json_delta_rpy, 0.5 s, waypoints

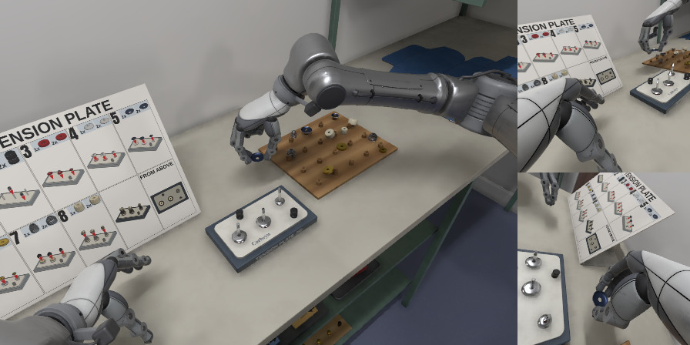R 631 -213 116, 0 0 -100, 70 72 0, 24, tips 15 31 134, 26 72 135, 7 71 135, -10 45 64. L 532 127 78, -6 -45 -89, -91 40 -14, 104, tips 9 10 133, 25 -112 135, 6 -113 135, -11 -113 131. Base. Camera 189 160 601, 56 -47 -68, -67 -74 -4

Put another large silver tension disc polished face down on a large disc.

{"right": {"position": {"x": -85.3, "y": 129.1, "z": -11.8}, "rotation": {"roll": 0.1, "pitch": 0.2, "yaw": -10.6}, "grip": 0.09, "thumb": {"thumb_x": -0.1, "thumb_y": 6.2, "thumb_z": -1.8}, "index": {"index_x": -1.2, "index_y": -4.0, "index_z": -0.9}, "middle": {"middle_x": 0.0, "middle_y": -1.3, "middle_z": -0.4}, "ring": {"ring_x": 0.0, "ring_y": 0.0, "ring_z": -0.1}}, "left": {"position": {"x": 0.2, "y": 0.5, "z": -0.1}, "rotation": {"roll": 0.1, "pitch": 0.0, "yaw": 0.0}}}
